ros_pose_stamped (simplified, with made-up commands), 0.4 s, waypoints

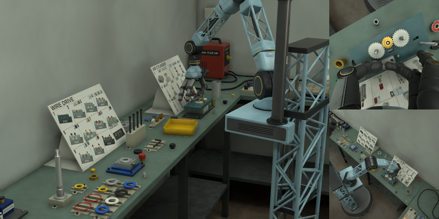R 600 -224 85, -13 9 -99, 29 96 5, 3, tips 0 -15 157, 30 95 176, 0 11 159, -30 96 176. Base. Camera -812 2098 809, 55 -78 -28, -82 -57 -1
pose: {position: {x: 0.6003, y: -0.2237, z: 0.0854}, orientation: {x: -0.143, y: -0.987, z: -0.034, w: 0.071}}
gripper: {position: 0.0033}
thumb: {thumb_x: 0.0000, thumb_y: -0.0152, thumb_z: 0.1568}
index: {index_x: 0.0303, index_y: 0.0953, index_z: 0.1758}
middle: {middle_x: 0.0000, middle_y: 0.0113, middle_z: 0.1592}
ring: {ring_x: -0.0303, ring_y: 0.0960, ring_z: 0.1762}
base: {forward: 0.0000, left: 0.0000, turn_left: 0.000}

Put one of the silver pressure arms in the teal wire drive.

pose: {position: {x: 0.6003, y: -0.2237, z: 0.0814}, orientation: {x: -0.144, y: -0.986, z: -0.038, w: 0.070}}
gripper: {position: 0.0000}
thumb: {thumb_x: 0.0000, thumb_y: -0.0042, thumb_z: 0.1498}
index: {index_x: 0.0303, index_y: 0.0950, index_z: 0.1759}
middle: {middle_x: 0.0000, middle_y: -0.0089, middle_z: 0.1460}
ring: {ring_x: -0.0303, ring_y: 0.0959, ring_z: 0.1762}
base: {forward: 0.0000, left: 0.0000, turn_left: 0.001}
